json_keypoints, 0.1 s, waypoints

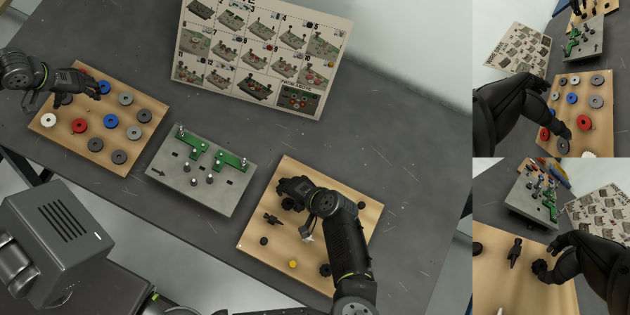R 507 -274 47, 1 3 -100, 42 91 3, 40, tips 13 13 105, 20 65 105, 6 65 105, -9 34 55, -18 32 50. L 450 281 144, 0 0 -100, -71 71 0, 81, tips 13 10 103, 18 -89 104, 3 -90 105, -11 -90 102, -24 -88 86. Base. Camera 34 -251 1396, 35 10 -93, 46 -89 8
{"right": {"points": [506.3, -277.0, 167.1, 494.4, -300.9, 46.4, 519.5, -246.9, 47.9], "thumb": [12.6, 13.2, 104.6], "index": [20.1, 65.3, 105.1], "middle": [5.5, 65.4, 105.1], "ring": [-8.5, 33.6, 55.4], "little": [-18.1, 32.4, 50.3]}, "left": {"points": [450.3, 280.7, 264.1, 414.5, 316.2, 144.1, 485.6, 245.1, 144.0], "thumb": [12.7, 10.4, 103.3], "index": [17.7, -89.1, 104.2], "middle": [3.3, -89.6, 105.2], "ring": [-10.5, -90.1, 102.1], "little": [-23.7, -88.0, 85.7]}, "base": [0.0, 0.0, 0.000]}

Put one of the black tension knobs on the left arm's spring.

{"right": {"points": [506.4, -277.2, 149.4, 494.5, -301.0, 28.6, 519.5, -247.1, 30.2], "thumb": [12.7, 13.2, 104.6], "index": [19.4, 65.4, 105.0], "middle": [5.5, 65.5, 105.0], "ring": [-8.6, 34.1, 54.7], "little": [-17.9, 32.3, 50.4]}, "left": {"points": [450.3, 280.9, 264.0, 414.4, 316.4, 144.1, 485.5, 245.2, 143.9], "thumb": [12.7, 10.3, 103.3], "index": [17.7, -89.0, 104.3], "middle": [3.3, -89.5, 105.2], "little": [-23.7, -87.9, 85.7]}, "base": [-0.3, 0.0, 0.000]}
